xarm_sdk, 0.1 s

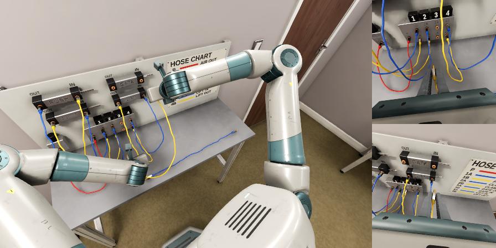R 658 -91 375, 71 -1 -71, -2 -100 0, 14. L 578 108 125, 70 0 -72, 0 -100 0, 14. Base. Camera 111 124 868, 54 -38 -75, -51 -85 6
right.set_servo_cartesian([657.7, -90.8, 374.8, 179.7, -45.0, -0.7])
right.set_gripper_position(96)
left.set_servo_cartesian([577.8, 107.9, 125.1, 179.8, -44.3, 0.1])
left.set_gripper_position(95)
base.move(0.0, 0.0, 0.0)

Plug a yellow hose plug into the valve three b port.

right.set_servo_cartesian([673.0, -94.4, 373.6, 179.8, -45.1, -0.7])
right.set_gripper_position(3)
left.set_servo_cartesian([642.9, 100.6, 122.9, 179.9, -44.7, -0.4])
left.set_gripper_position(1)
